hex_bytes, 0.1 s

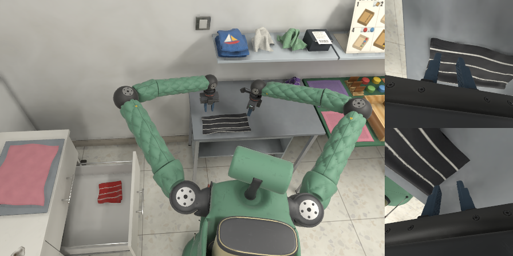R 396 1311 1140, -4 100 -2, 42 3 91, 31. L 144 1311 1156, 5 99 -10, 99 -4 12, 30. Base. Camera 2120, 2 79 61, 100 -3 0

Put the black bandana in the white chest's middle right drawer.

7CE7B97FB7DF8218DEB867FF8847FF8267EB7EDB30800800800
